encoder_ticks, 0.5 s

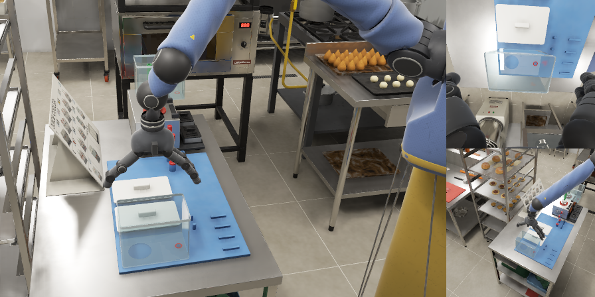R joints -35 135 -8 95 -36 30 -12, 681 -725 231, 0 -1 -100, -71 70 -1, 152, tips 0 -119 156, 15 118 160, -15 118 160. Torso joints 836. Base. Camera 1535 -41 1000, -75 -42 -51, -51 86 6
1646,3580,1962,3130,1642,2389,1912,152,0,-119,156,15,118,160,-15,118,160,836,0,0,2048

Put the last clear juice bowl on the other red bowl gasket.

1586,3574,2000,3117,1663,2362,1931,152,0,-119,156,15,118,160,-15,119,160,835,0,0,2048
